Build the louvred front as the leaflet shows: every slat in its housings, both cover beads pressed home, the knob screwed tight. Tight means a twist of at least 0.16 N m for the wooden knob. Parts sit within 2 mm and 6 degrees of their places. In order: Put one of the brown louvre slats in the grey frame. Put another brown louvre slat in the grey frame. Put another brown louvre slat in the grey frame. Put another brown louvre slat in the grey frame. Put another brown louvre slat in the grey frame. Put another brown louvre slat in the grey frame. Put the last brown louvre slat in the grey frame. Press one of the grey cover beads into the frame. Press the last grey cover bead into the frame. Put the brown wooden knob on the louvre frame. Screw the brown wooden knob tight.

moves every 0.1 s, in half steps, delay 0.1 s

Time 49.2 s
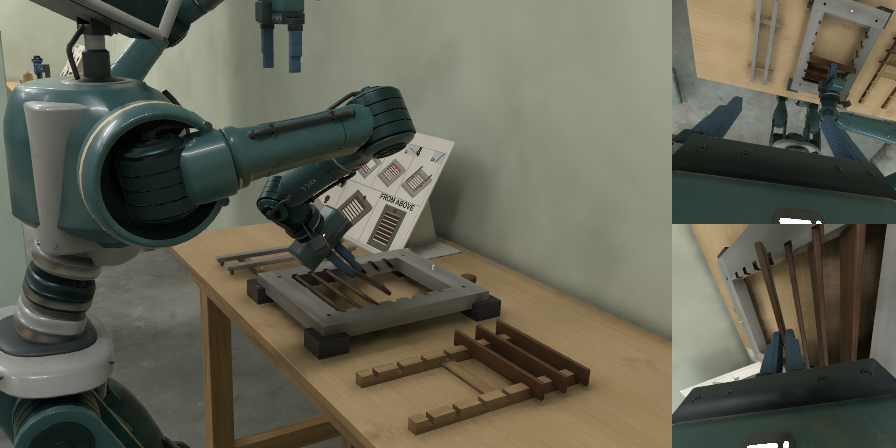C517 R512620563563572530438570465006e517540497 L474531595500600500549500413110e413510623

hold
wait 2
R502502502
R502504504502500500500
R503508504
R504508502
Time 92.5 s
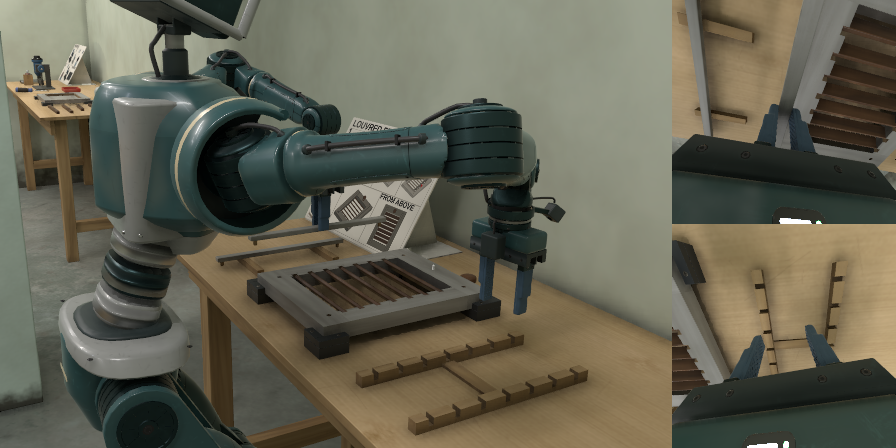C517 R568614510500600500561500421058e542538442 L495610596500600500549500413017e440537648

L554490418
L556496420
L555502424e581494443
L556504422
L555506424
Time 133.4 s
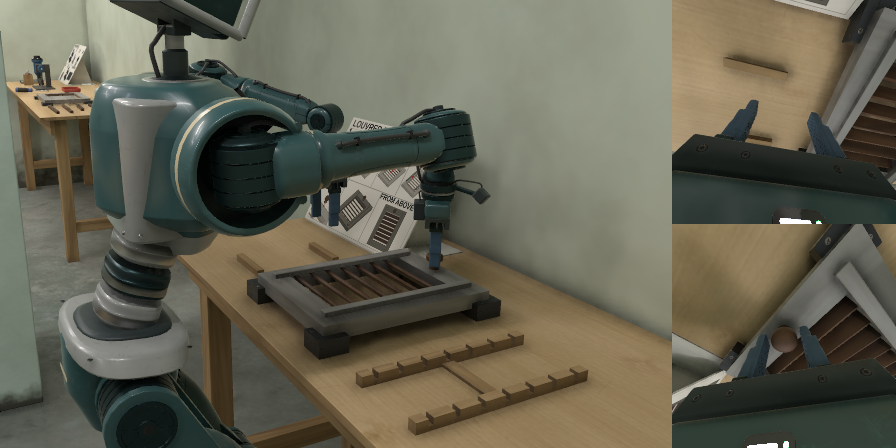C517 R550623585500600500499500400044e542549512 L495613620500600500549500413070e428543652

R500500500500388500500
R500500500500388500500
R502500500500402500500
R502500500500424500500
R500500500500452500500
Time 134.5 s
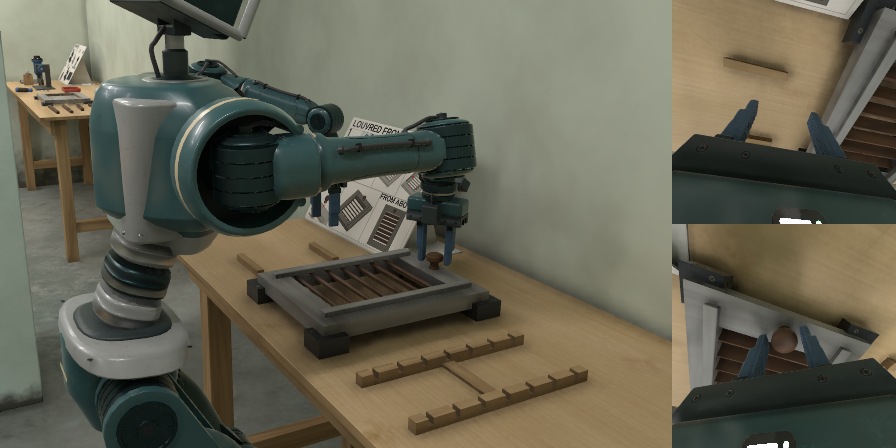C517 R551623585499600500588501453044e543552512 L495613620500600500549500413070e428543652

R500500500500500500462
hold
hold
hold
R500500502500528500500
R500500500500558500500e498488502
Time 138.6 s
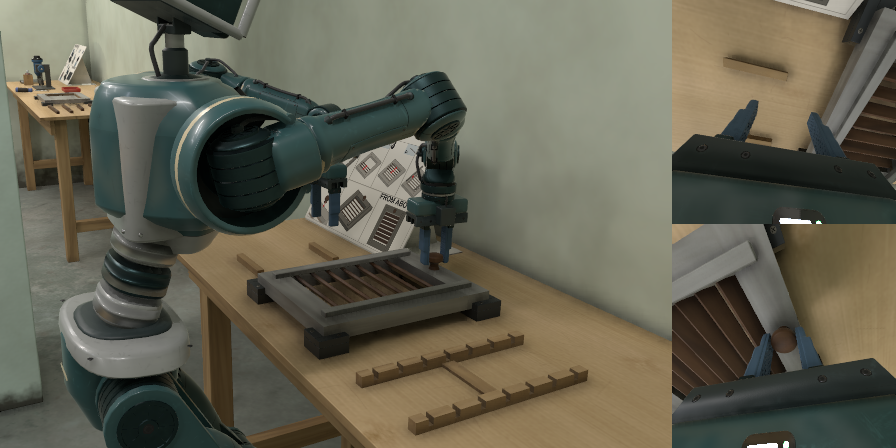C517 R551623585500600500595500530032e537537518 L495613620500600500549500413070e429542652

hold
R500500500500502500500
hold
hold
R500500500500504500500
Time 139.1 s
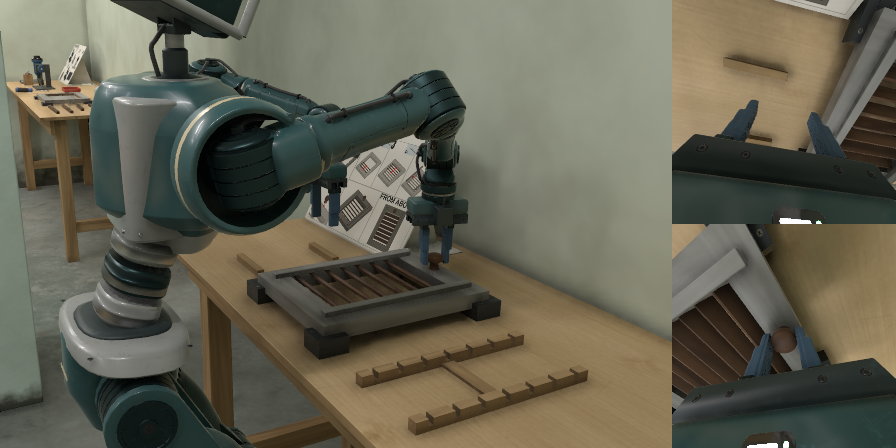C517 R551623585500600500597500522032e537537518 L495613620500600500549500413070e429542652

R500500498500510500500
R500500498500512500500
R500500500500510500500
hold
hold
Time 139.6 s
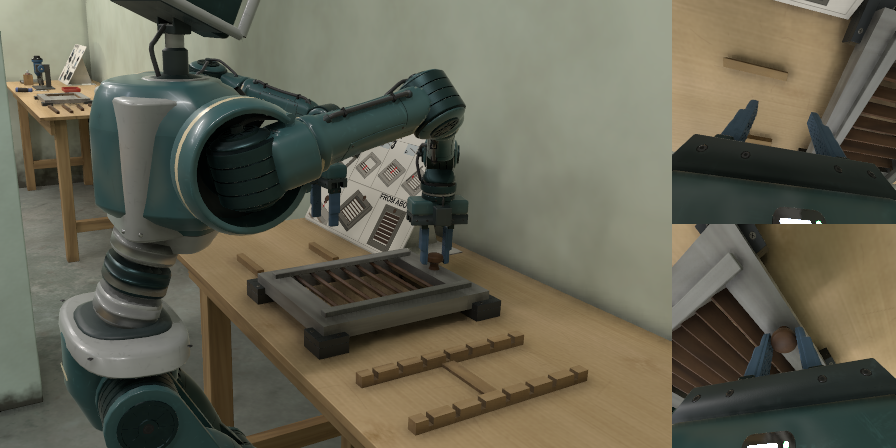C517 R551623585500600500599500515032e537536518 L495613620500600500549500413070e428542652

R500500500500500500514
R500500500500500500512
hold
hold
R500500500500496500500
R500500500500472500500
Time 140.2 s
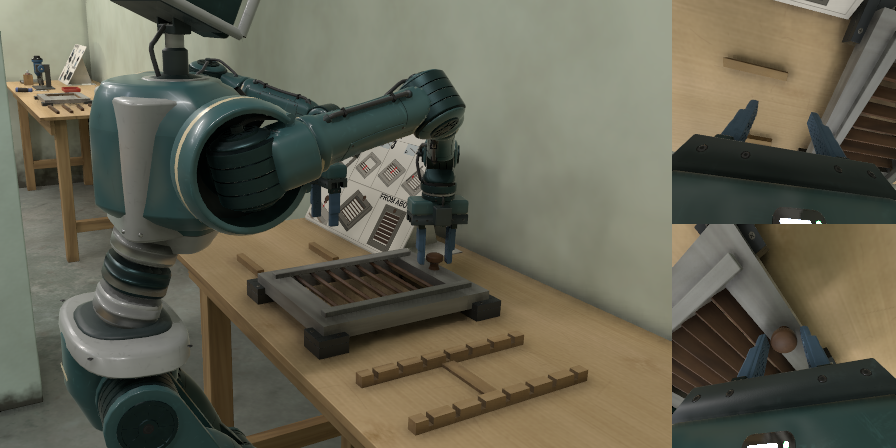C517 R551623585500600500599500515044e537536518 L495613620500600500549500413070e429542652

R500500500500444500500
R500500500500418500500
R500500500500402500500
R500500500500392500500
R500502500502390500500
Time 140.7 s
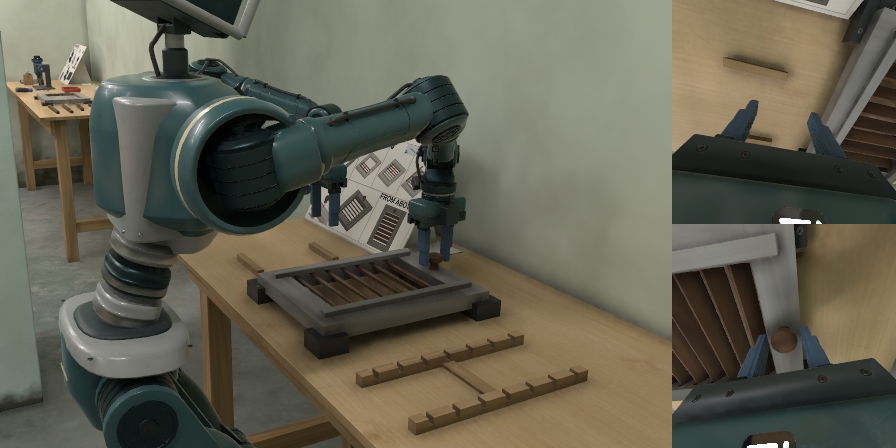C517 R551623585500600500576500565044e538539517 L495613620500600500549500413070e429542652

R500500500502390500500
R500500500500392500500
R500500500500392498500
R500500500500392498500e502506498
R500500500500390500500
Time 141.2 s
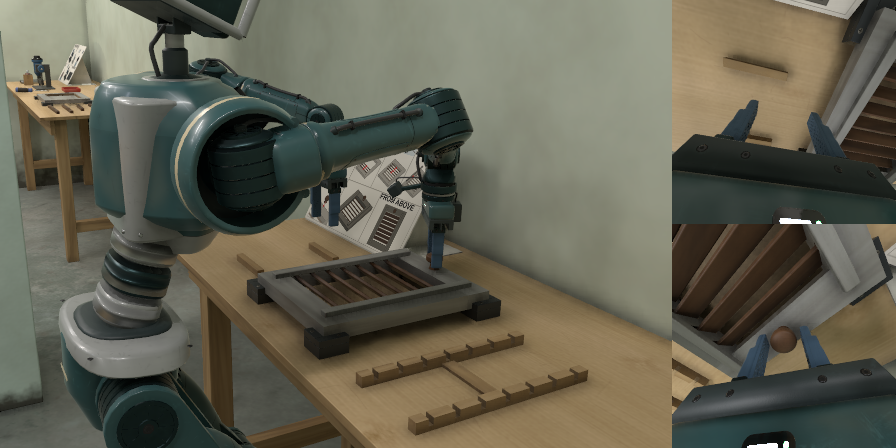C517 R551623585500600500498500600044e540543515 L495613620500600500549500413070e429542652

R500500500500390500500
R500500500500392500500
R500500500500392500500
R502500500500392500500
R502500500500392500500
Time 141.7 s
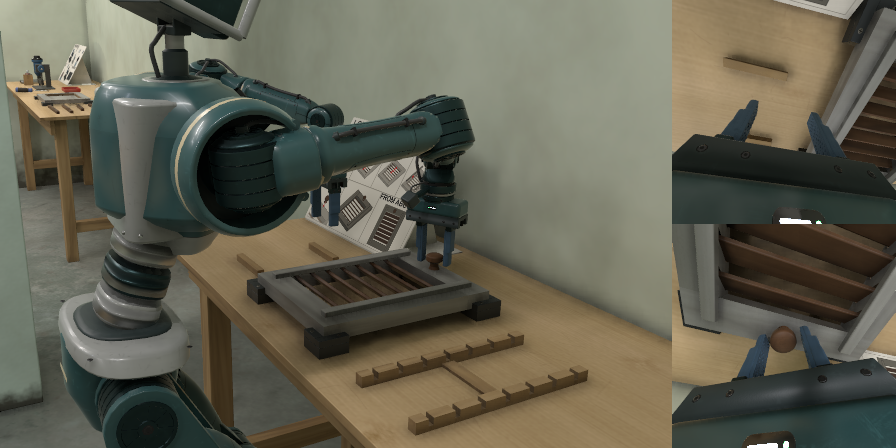C517 R551623585500600500410500544044e541545514 L495613620500600500549500413070e428543652

R500500500502392500500
R500500500502392500500
R500502500500390500500e500502502
R500500500500390500500
R500498502500392500500
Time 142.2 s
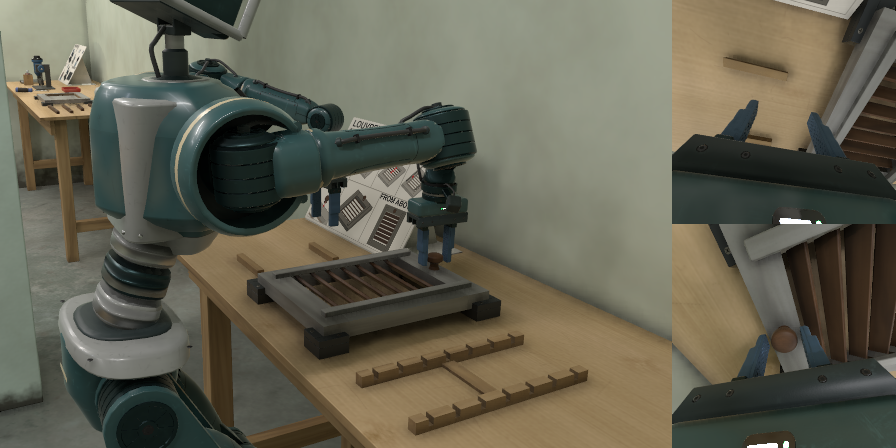C517 R551623585500600501414500449044e542548513 L495613620500600500549500413070e428543652

R500500500500392500500
R500500500500390498500
R500500500500390498500
R498500500500390500500
R500500500500390500500
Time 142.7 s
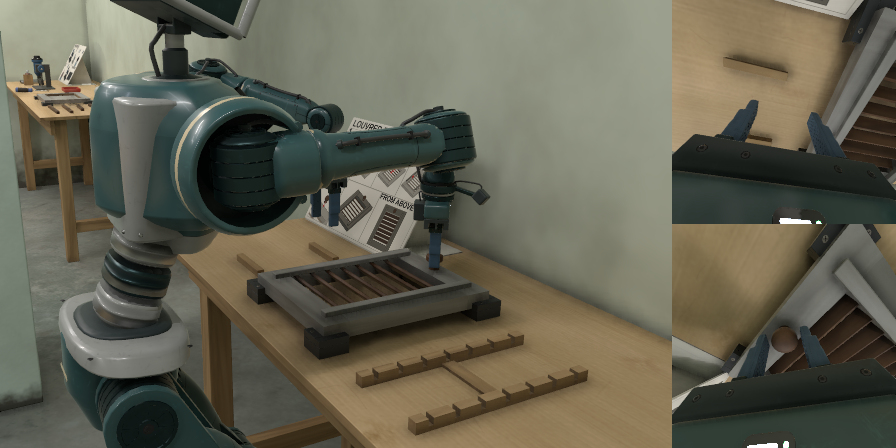C517 R551623585500600500495500400044e542550513 L495613620500600500549500413070e429543652

R500500500500392500500
R500500500500396500500
R500502500500414500500
R500502500500436500500
R500500500500466500500
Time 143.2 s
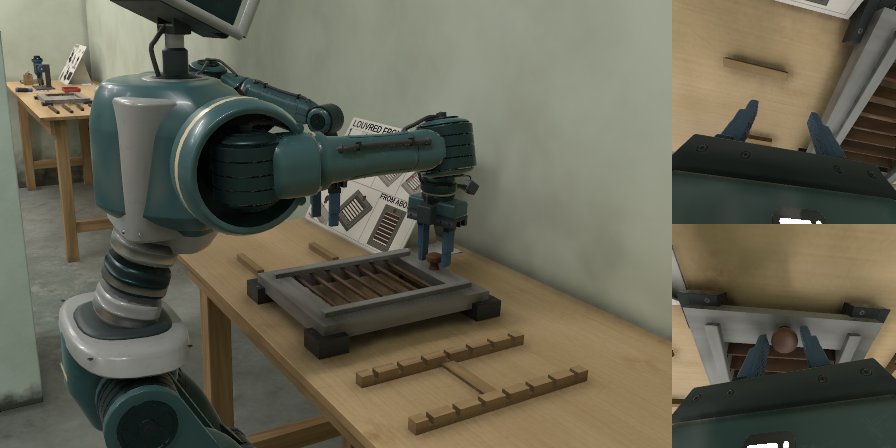C517 R551623585500600500577501436044e542552512 L495613620500600500549500413070e429543652

R500500500500488500500
hold
R500500500
R500500500500500500460
R500500500500500500460
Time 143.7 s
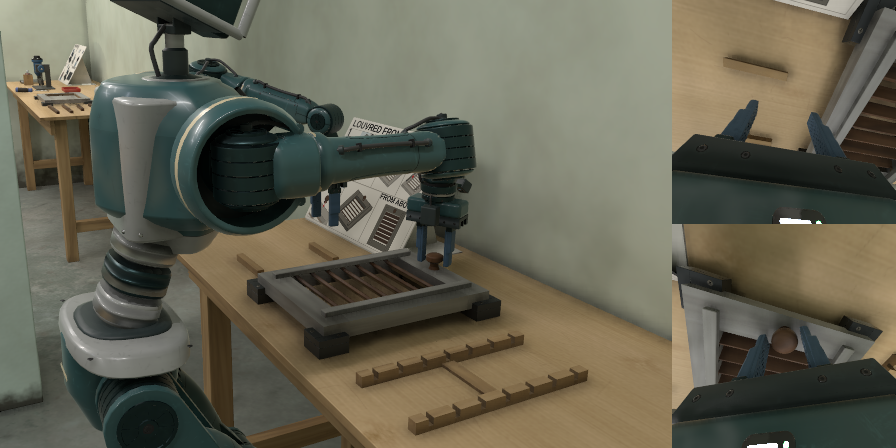C517 R551623585499600500586501449044e543552512 L495613620500600500549500413070e429543652

R500500500500500500460
hold
hold
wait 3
R498500500500528500500
R498500500500558500500
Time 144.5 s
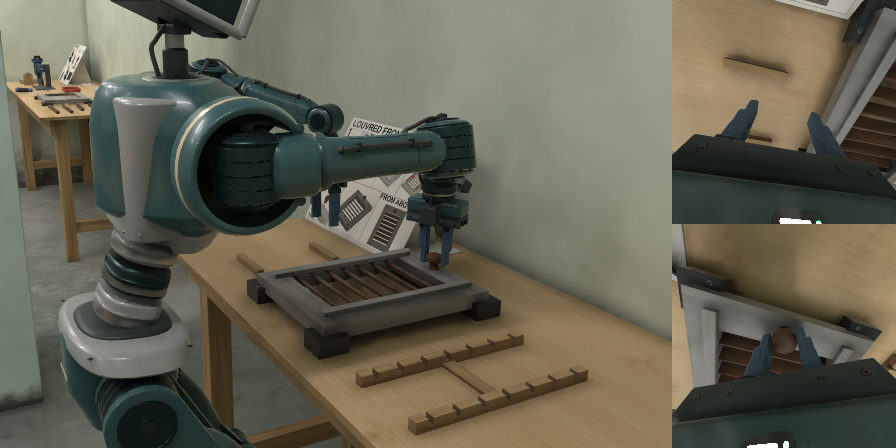C517 R551623585500600500586501449033e543552512 L495613620500600500549500413070e429543652

R498500500500584500500e498488504 Le500498500
R500500500500600500500
R498500500500610500500
R498500502500612502500
R498500502500610502500
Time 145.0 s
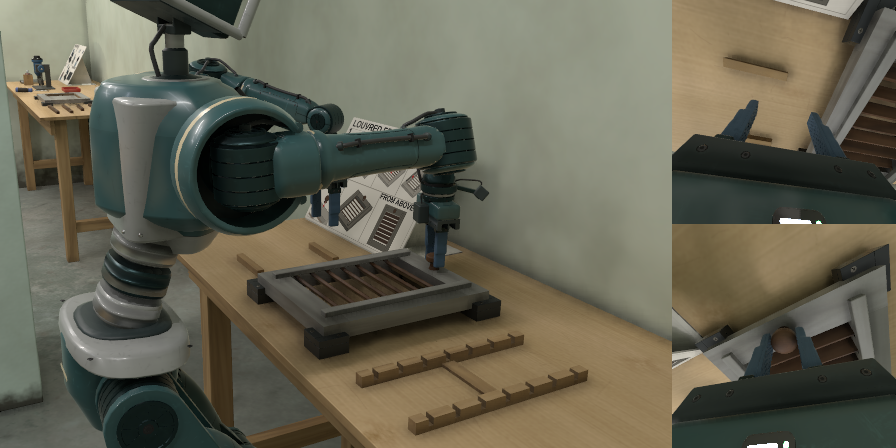C517 R551623585500600501518501402033e542550512 L495613620500600500549500413070e429542651

R498500502500608500500
R498500502500594500500
R498500502500576502500
R498500502500552502500
R498500502500536500500
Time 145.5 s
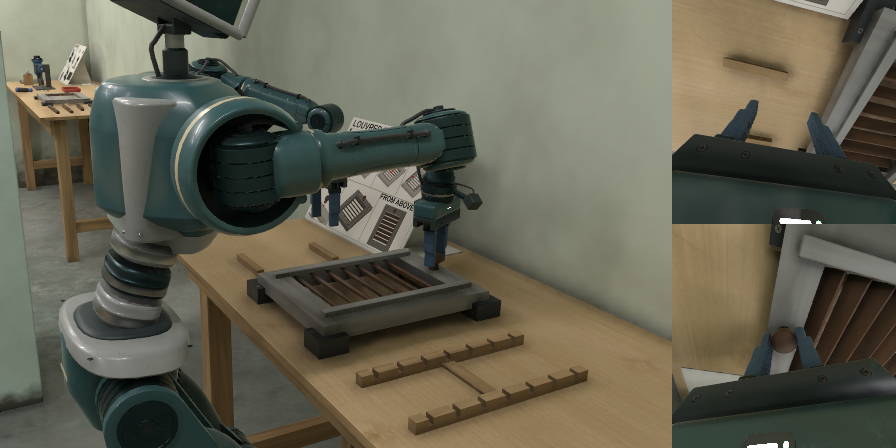C517 R551623585500600500444500417033e542549512 L495613620500600500549500413070e429542651

R498500502500522500500
R498500502500512502500
hold
hold
R500500502500528502500
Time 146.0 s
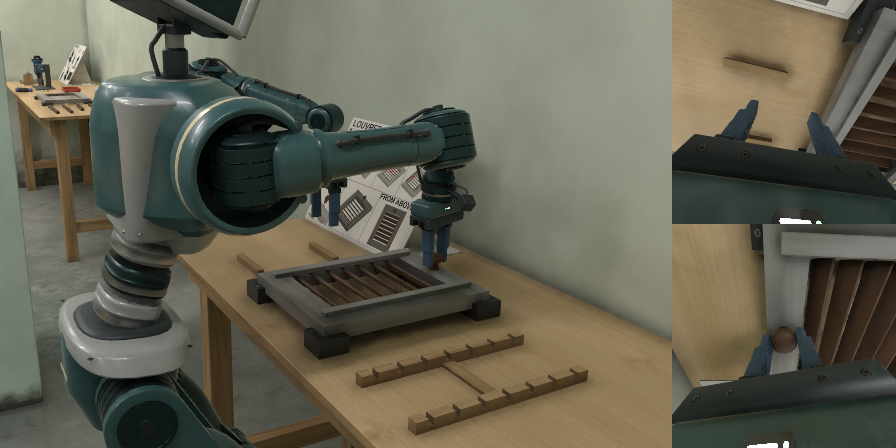C517 R551623585500600500429500430033e542549513 L495613620500600500549500413070e429542652

R500500502500558502500e496488503
R500500502500584502500
R500500502500600500500
R500500502500608500500
R500500502500610502500
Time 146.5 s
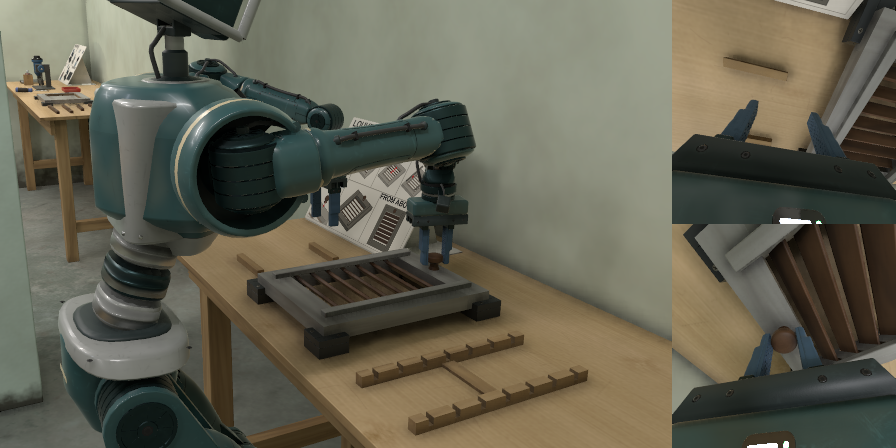C517 R551623585500600500402500478033e541547513 L495613620500600500549500413070e428543651

R500500502500610500500
R500502502500608500500
R500502502502592500500
R500502502502576500500
R500502502500554500500
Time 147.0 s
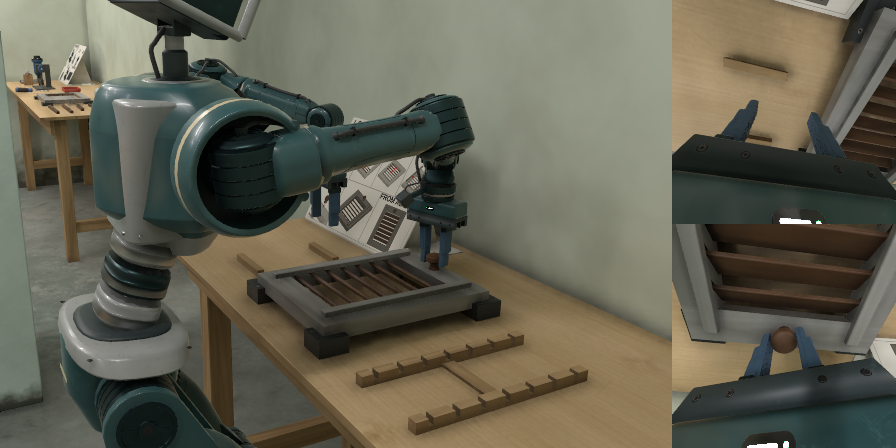C517 R551623585500600500430500571033e541545514 L495613620500600500549500413070e428543651

R500502502500536502500
R500500502502522502500
R500500502500512500500
hold
R500500502502502500500
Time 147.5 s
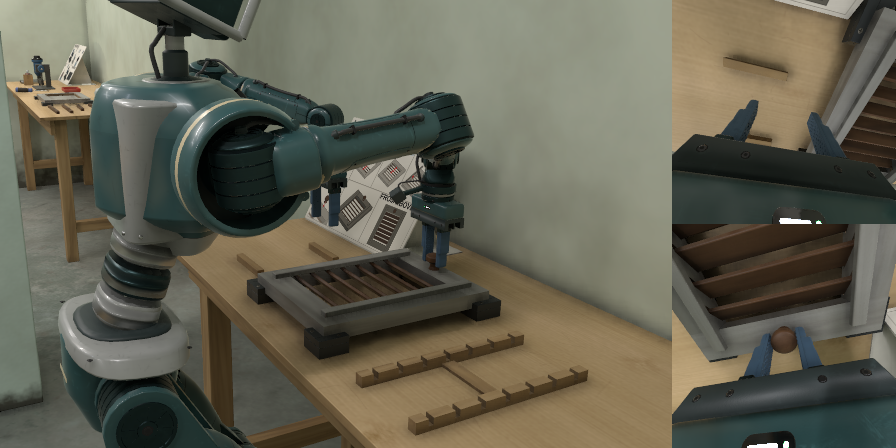C517 R551623585500600500450500587033e540544515 L495613620500600500549500413070e428543651

hold
hold
R500500502500526500500
R500502502500556500500
R500502502502584500500
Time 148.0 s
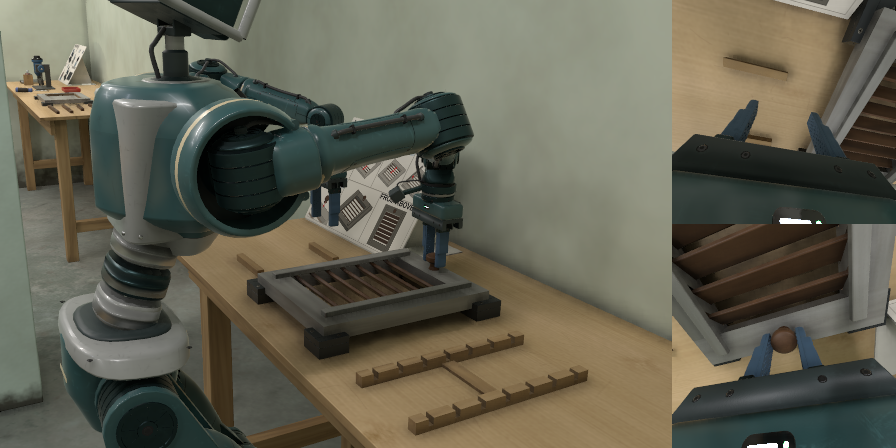C517 R551623585500600500462500593033e540544515 L495613620500600500549500413070e428543651

R500500502500600500500e493484505
R500500502500608500500
R500500502500610500500
R500500500500610500500
R500500500500608500500
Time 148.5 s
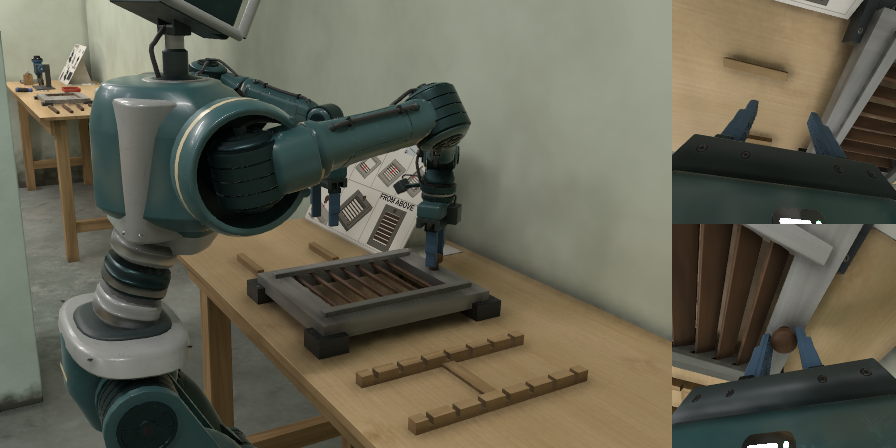C517 R551623585500600500551500586033e539541516 L495613620500600500549500413070e428542651

R500500500500594500500
R500500500500576500500
R500500500500554500500
R500502500500536500500
R500502500500522500500
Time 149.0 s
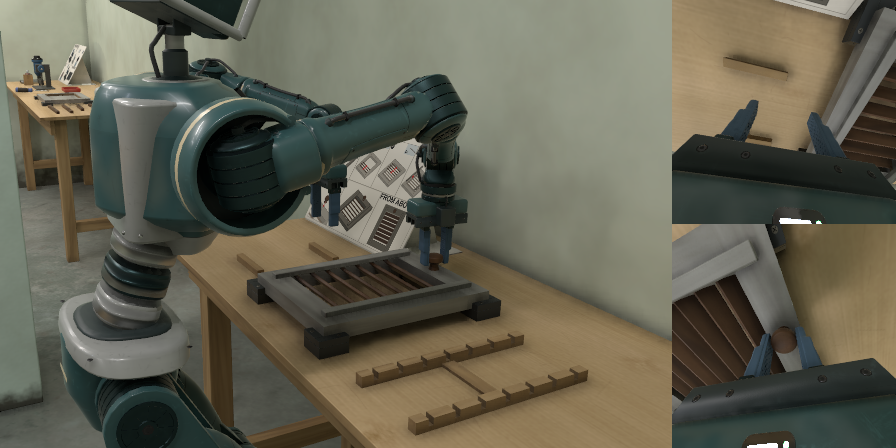C517 R551623585500600500594500533033e538538517 L495613620500600500549500413070e428542651

R500502500500512500500
hold
hold
R498502500500500500515
R498502500500500500511
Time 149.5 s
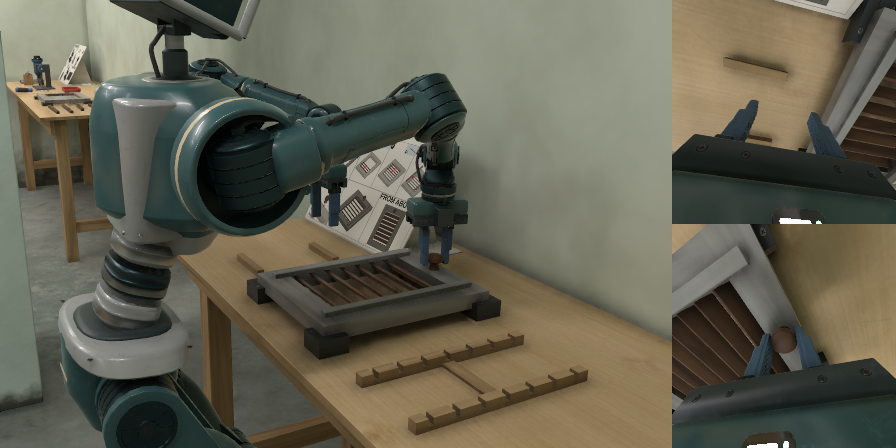C517 R551623585500600500597500526033e537538518 L495613620500600500549500413070e429542651

hold
hold
R502498500500496500500
R502500500500472500500
R502500500500444500500
R500500498500416500500
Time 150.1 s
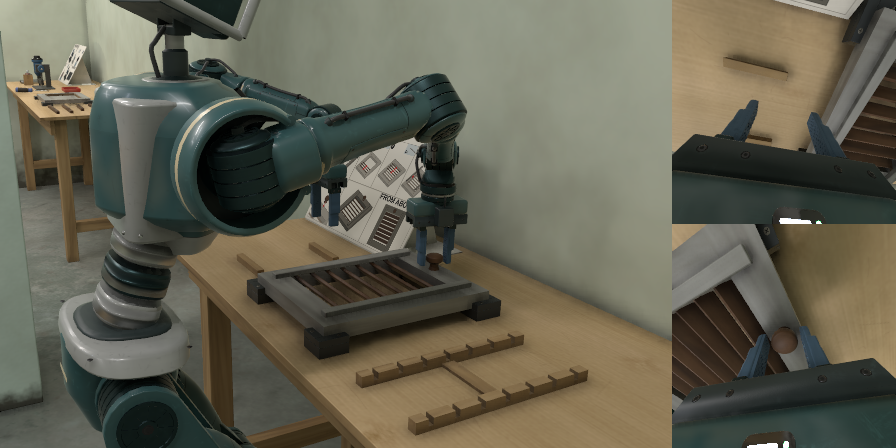C517 R551623585500600500594500533044e537538517 L495613620500600500549500413070e428542651

R500500498500396500500
R500502500500388500500
R500500502500386500500e502506496
R500500500500388500500
R500500500502388500500
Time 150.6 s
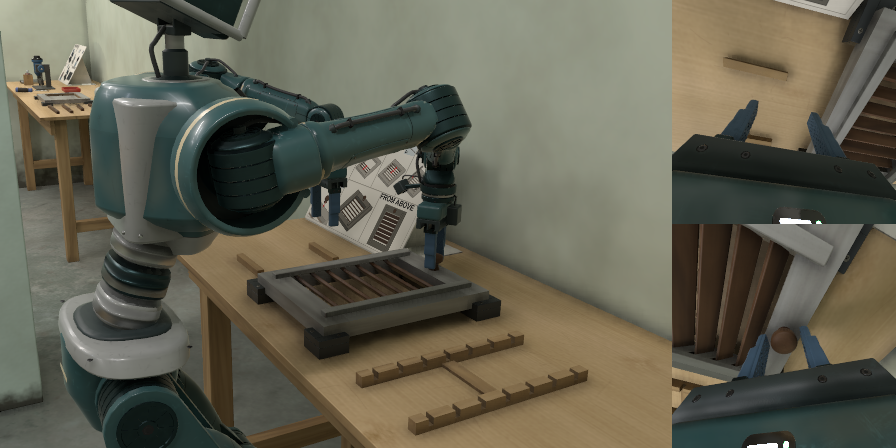C517 R551624585500600500542500591044e539541516 L495613620500600500549500413070e428542651

R500500500502386500500
R500500500500386498500
R500500500500386498500
R500500500500388500500
R500500500500386500500
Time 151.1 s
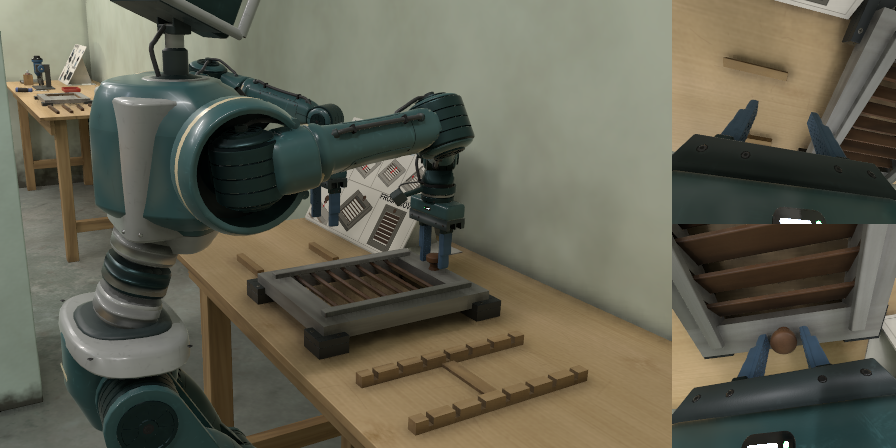C517 R551623585500600500436500577044e541544514 L495613620500600500549500413070e429542651

R500500500500386500500
R500500500500388500500
R502498500500386500500
R500500500500388500500
R500500500500386500500
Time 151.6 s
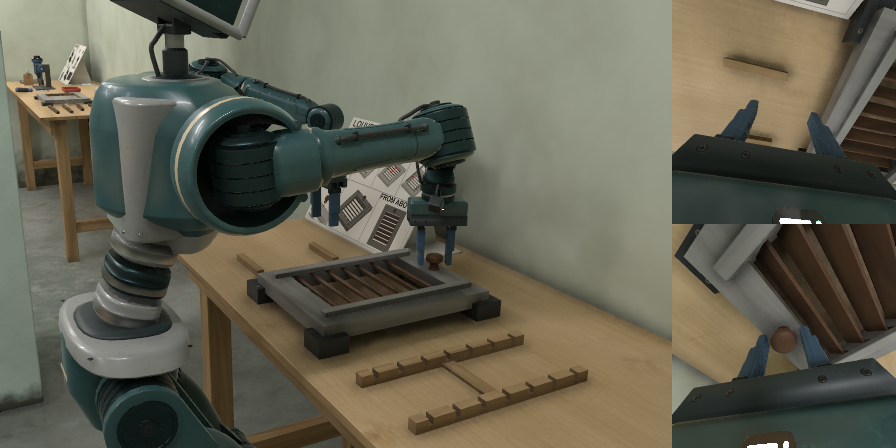C517 R551623585500600500401500484044e542548513 L495613620500600500549500413070e429542652

R498500500500386500500e500500498
R500500500500386500500
R500500500500386500500
R500502500500386500500
R500502500502386500500
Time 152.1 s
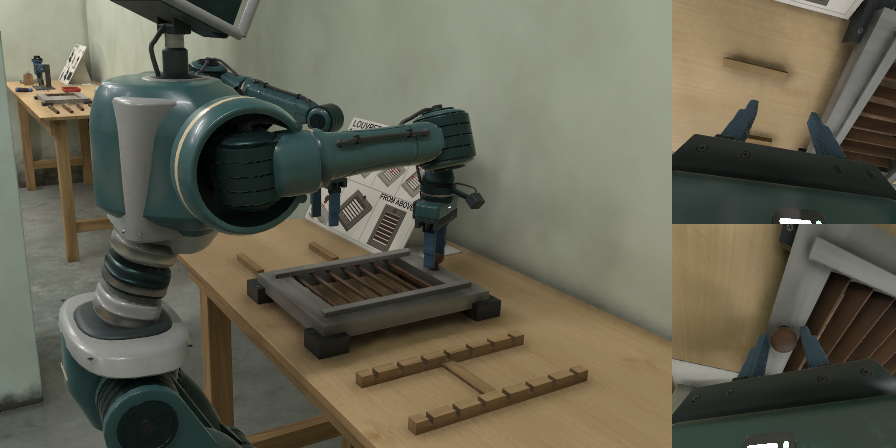C517 R550623585500600500463500407044e542549513 L495613620500600500549500413070e429542652

R500500500500386500500
R502498500500386500500
R500500502500390500500
R500502500500410500500
R500502500500436500500
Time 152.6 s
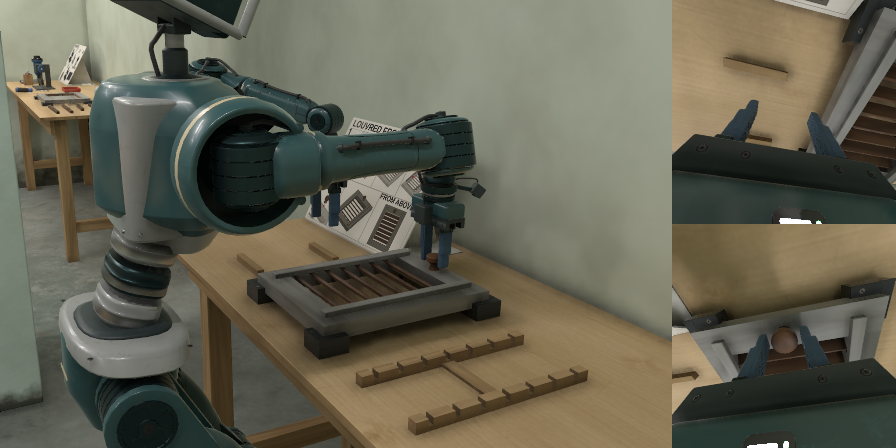C517 R551623585499600500552501414044e542552512 L495613620500600500549500413070e429542652

R500500500500464500500
hold
hold
hold
R500500500500500500460
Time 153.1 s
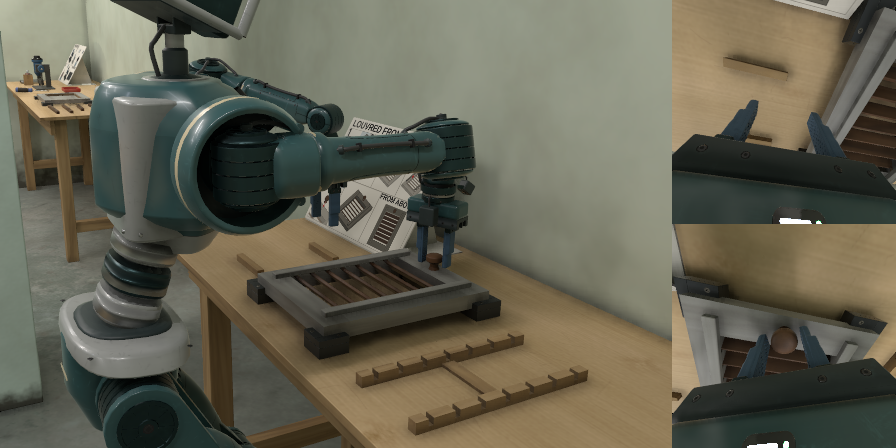C517 R551623585499600500581501442044e542552512 L495613620500600500549500413070e429542652

R500500500500500500460
R500500500500500500462
hold
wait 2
R500500502500528500500
R500500502500558500500
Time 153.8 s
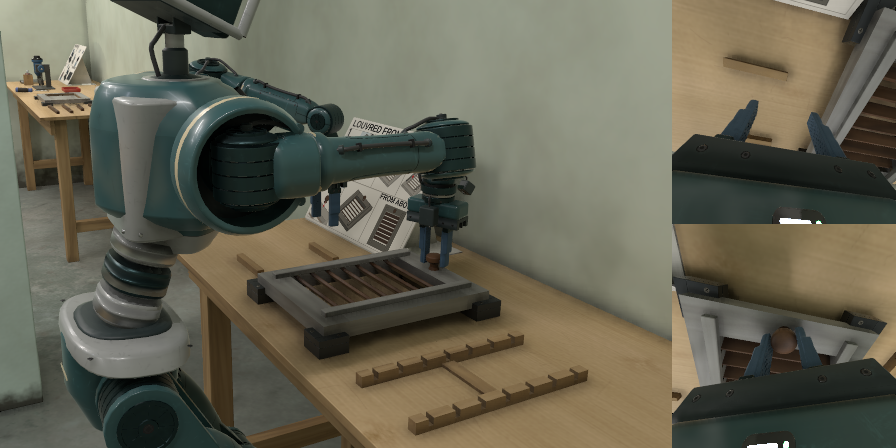C517 R551624585499600500581500442033e542552512 L495613620500600500549500413070e429542652

R500500500500586500500e500490502 Le500502500
R500500500500600500500
R500500500500606500500
R500500500500604500500
R500500502500586500500
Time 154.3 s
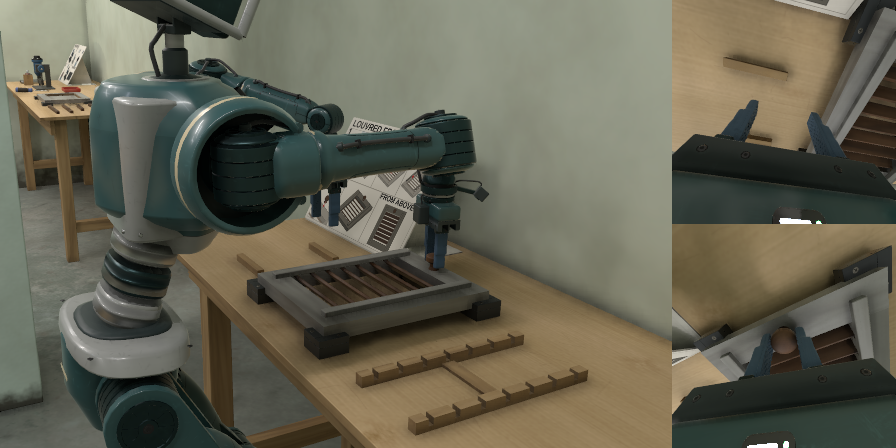C517 R551624585499600500520500402033e542551512 L495613620500600500549500413070e429542652

R500500502500564500500
R500500502500544500500
R500500500500528500500
R500500500500516500500
R500500502500510500500
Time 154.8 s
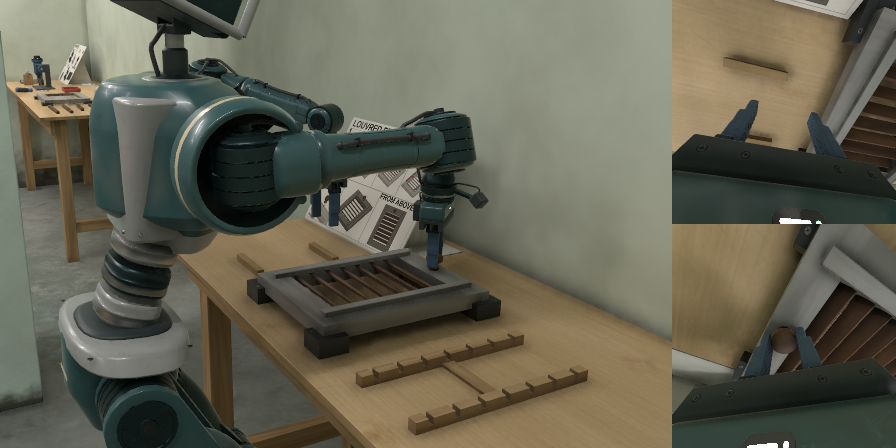C517 R551624585500600501466500406033e542550512 L495613620500600500549500413070e429542652

R500500502500506500500
hold
hold
R500500500500528500500
R500500500500558500500
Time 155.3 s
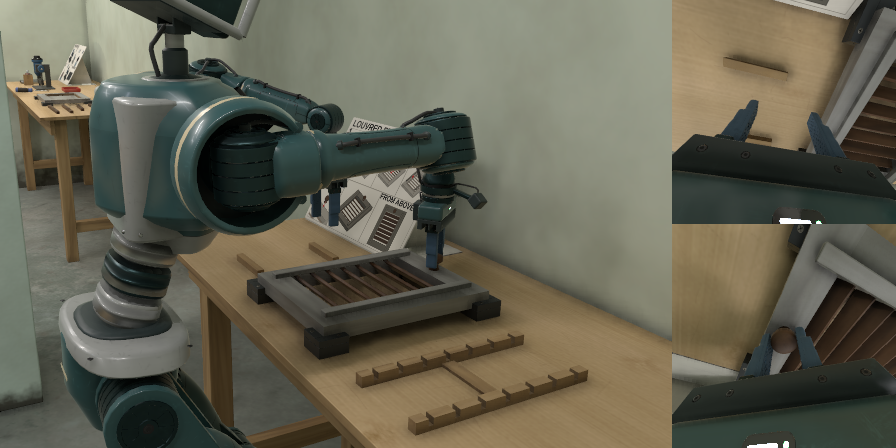C517 R551624585500600501461500408033e542550512 L495613620500600500549500413070e429542652

R500500500500584500500e497488506
R500500500500600500500
R500502500500606502500
R502502502500602502500
R500500502500586500500
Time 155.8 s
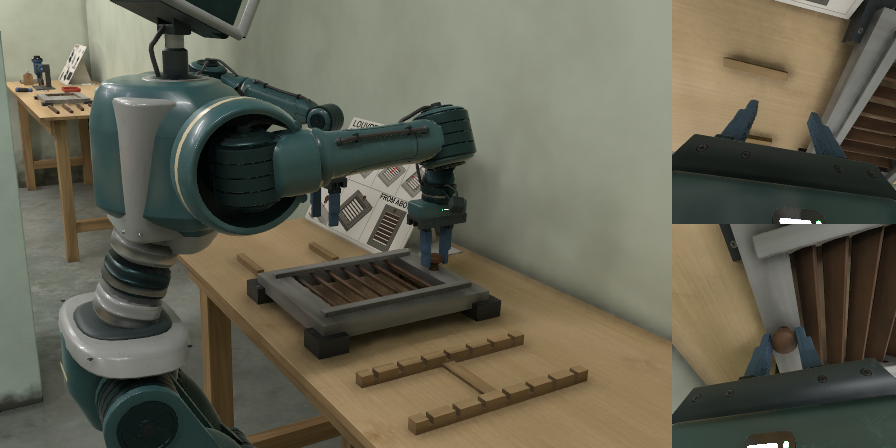C517 R551624585500600501409500459033e542548513 L495613620500600500549500413070e429543652

R500500502500564500500
R500500502500542502500
R500500502500528500500
R500500502500518500500
R500500502500510500500
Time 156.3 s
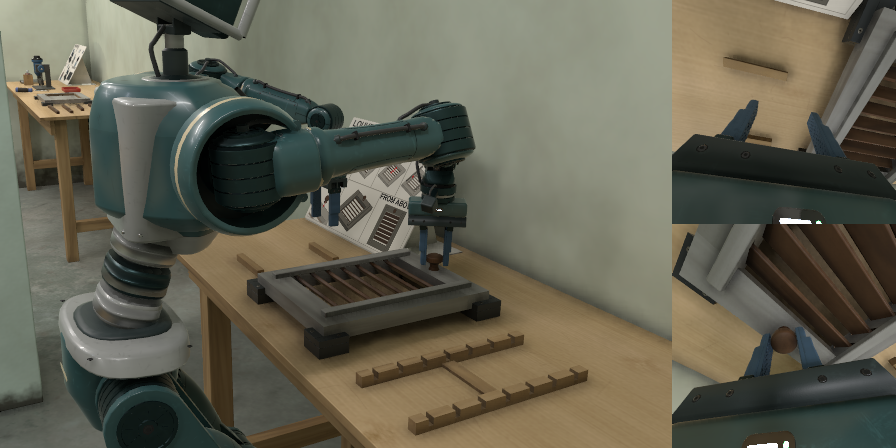C517 R551624585500600500401500512033e541547514 L495613620500600500549500413070e429543652

R500500502500504500500
hold
hold
R500500502500526500500
R500500502500558500500
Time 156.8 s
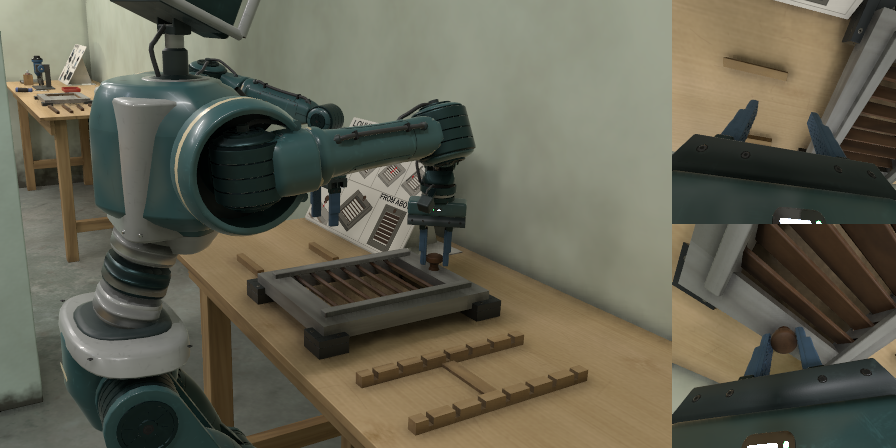C517 R551624585500600500401500517033e541547514 L495613620500600500549500413070e429543652

R500500502500584500500
R500500502500600500500e496488503
R500500500500604500500
R500500500500602500500
R500500500500584500500
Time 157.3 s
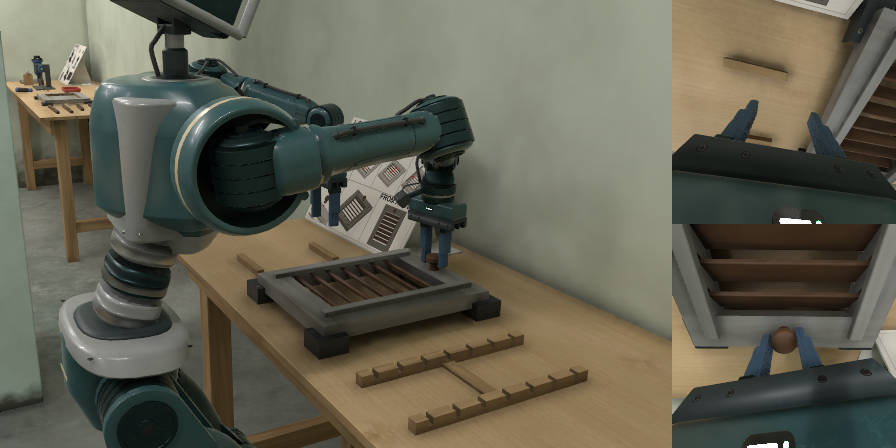C517 R551624585500600500439500579033e541545514 L495613620500600500549500413070e429542652

R500500500500566500500
R500500500500544500500
R500500500500528500500
R500500500500518500500
R500500500500510500500
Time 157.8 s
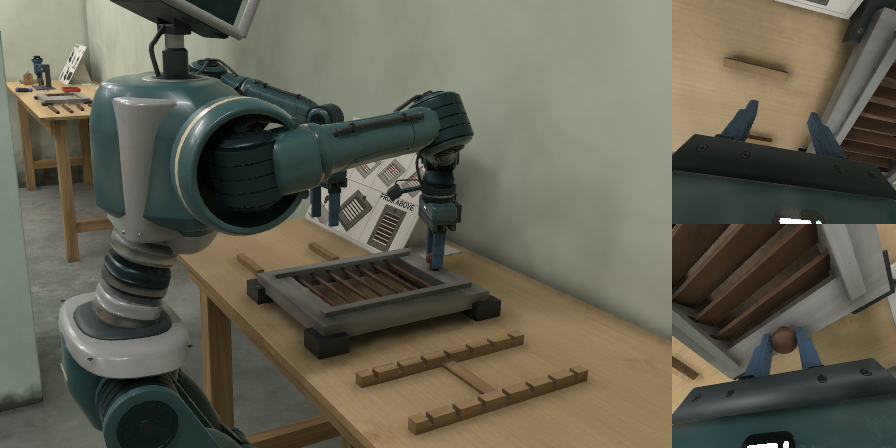C517 R551624585500600500486500599033e540543515 L495613620500600500549500413070e429543652

R500500500500506500500
hold
hold
R500500500500526500500
R500500500500558500500e496490503
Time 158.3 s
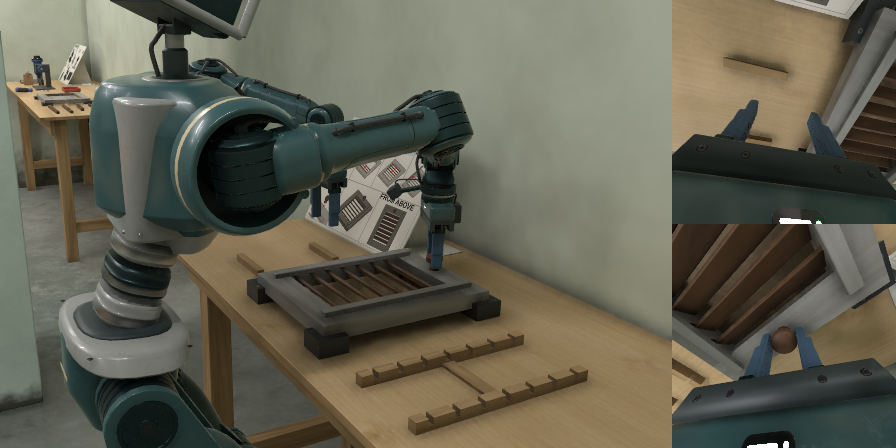C517 R551624585500600500494500600033e540543515 L495613620500600500549500413070e429543652

R500500500500584500500
R500502500500600500500
R500502500500606500500
R500502500500602500500
R500502500500584500500
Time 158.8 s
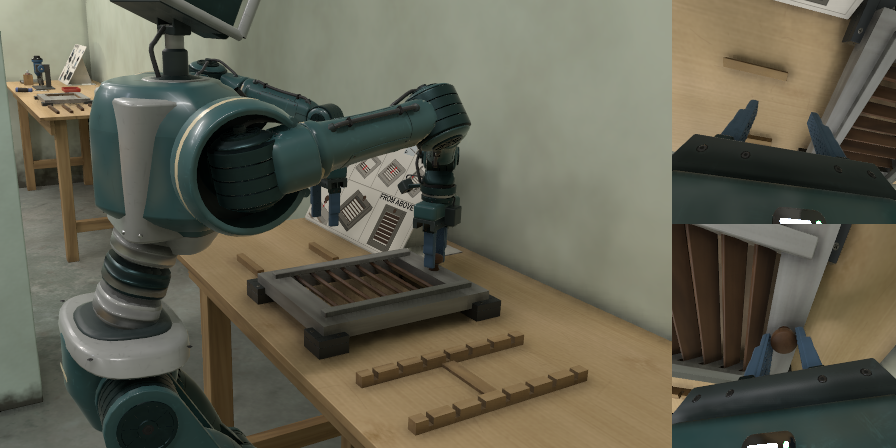C517 R551624585500600500563500577033e539541516 L495613620500600500549500413070e428543652

R500502500500564500500
R500502500500544500500
R500502500500528500500
R500502500500516500500e496492503
R500502500500510500500
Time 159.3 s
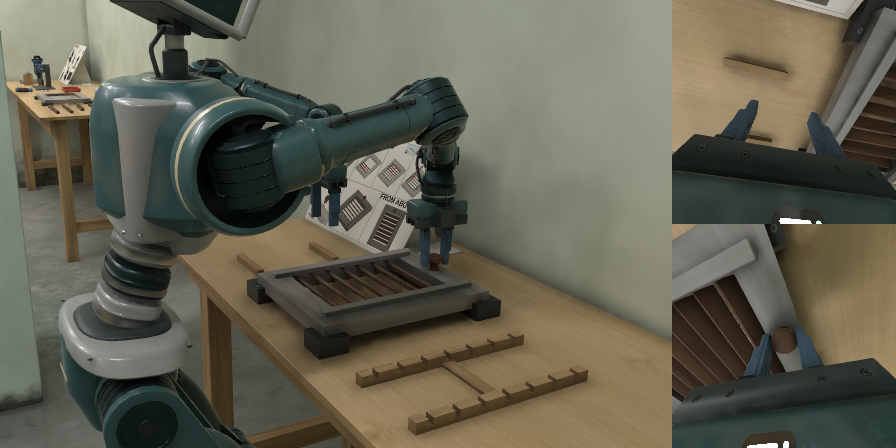C517 R551624585500600500594500534033e538539517 L495613620500600500549500413070e428543652

R500502500500506500500
hold
hold
R500502500500500500514
R500502500500500500511
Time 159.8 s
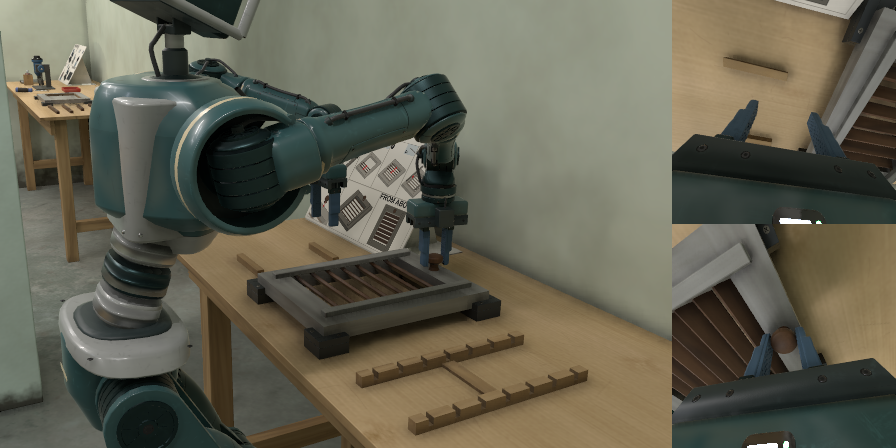C517 R551624585500600500596500529033e537538518 L495613620500600500549500413070e429543652

hold
hold
R500500500502494500500
R500500500502472500500
R500498500500444500500
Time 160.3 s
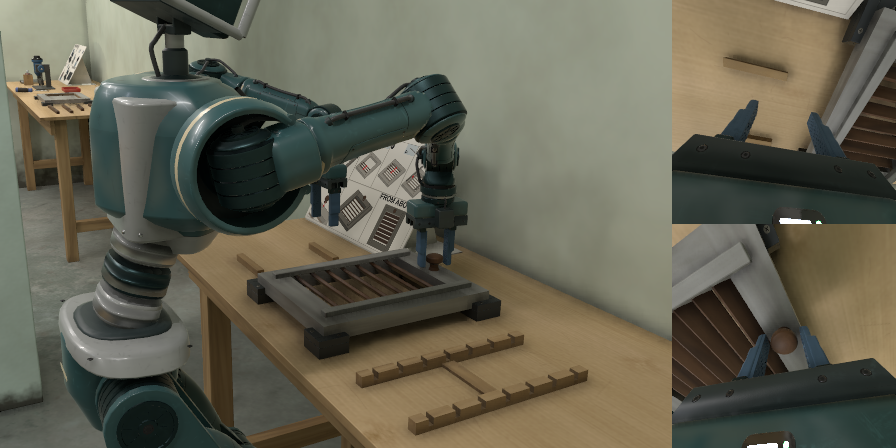C517 R551624585500600500595500530044e537538518 L495613620500600500549500413070e429543652

R500498500500416500500
R502500500500396500500
R502500500500388500500
R500500500500386498500
R500500500500388498500
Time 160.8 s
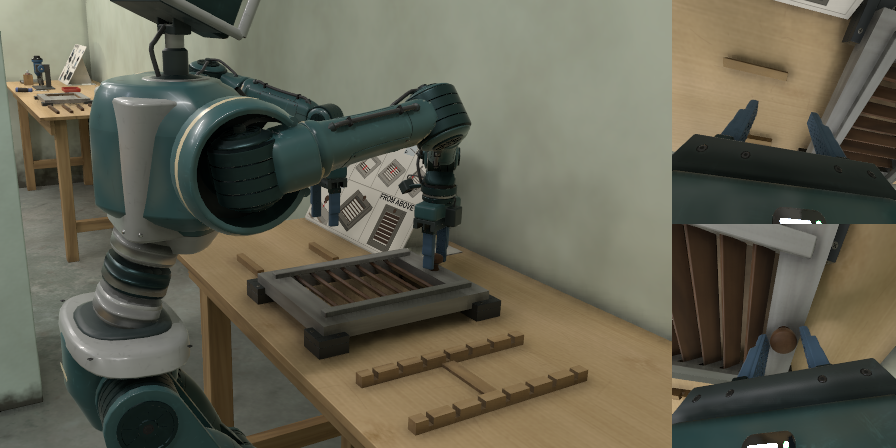C517 R551624585500600500548500588044e539541516 L495613620500600500549500413070e429543652

R500500500500386500500
R500502500500386500500
R500502502500386500500
R500500502500388500500
R500500500500388500500
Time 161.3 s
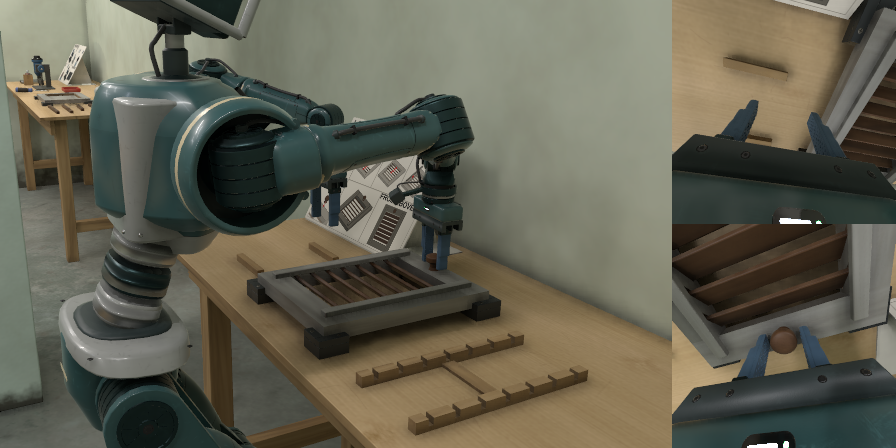C517 R551624585500600500449500586044e541545515 L495613620500600500549500413070e429543652

R500500500502388500500
R500500500502386500500e502502498
R500500500500388500500
R500500500500386498500
R500502500500386500500
